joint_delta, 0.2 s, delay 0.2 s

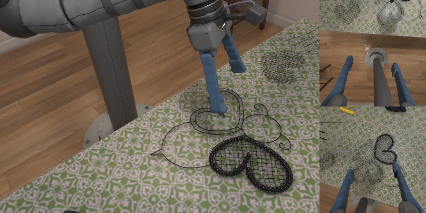R joints 62 19 -60 80 82 -103 62, 671 -74 887, 32 12 -94, 34 -94 0, 124. L joints 95 32 -86 119 -121 115 -141, 409 77 1026, 0 0 -100, -18 -98 0, 124. Camera 913 -454 1280, -55 43 -71, 67 74 -8

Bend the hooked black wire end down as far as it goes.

done
